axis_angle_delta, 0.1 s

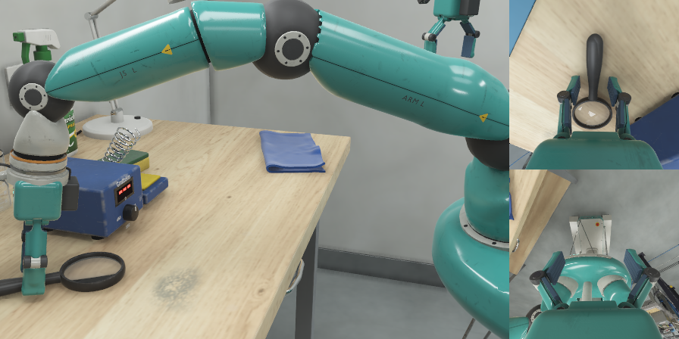R 407 -51 1087, 0 0 -100, 0 -100 0, 96. L 259 798 901, 1 17 -98, 100 -8 0, 48. Camera -407 833 1270, 83 -44 -35, -47 -88 0

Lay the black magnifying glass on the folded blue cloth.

right position: 0.0 0.0 0.0
left position: 0.0 0.1 -0.2; rotation: 0.95 -0.23 -0.20 0.1
